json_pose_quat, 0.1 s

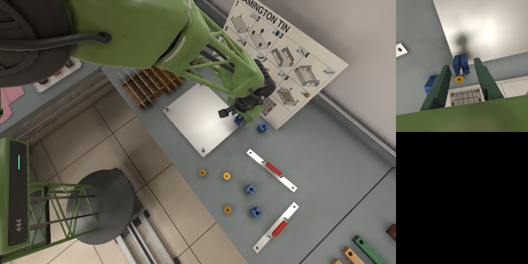R 970 60 901, 0 0 -100, -37 93 0, 46. Base. Camera 778 -158 1556, 3 32 -95, 95 -32 -7
{"arm": {"position": [0.970, 0.060, 0.901], "rotation": [0.000, -0.189, 0.982, 0.000], "gripper": 0.046}, "base": [0.000, 0.000, 0.000]}

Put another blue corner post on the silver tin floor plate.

{"arm": {"position": [0.975, 0.056, 0.931], "rotation": [0.000, -0.172, 0.985, 0.000]}}
